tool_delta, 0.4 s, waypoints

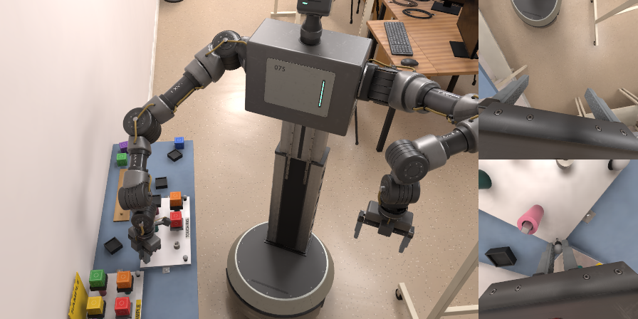R -305 1311 860, -10 99 -12, 78 0 -63, 16. L 396 988 710, 0 100 0, 93 0 -38, 110. Base. Camera 1359, 1 70 72, 100 -2 0

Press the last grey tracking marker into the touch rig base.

R503499510500500500484 L500501500 B500500501
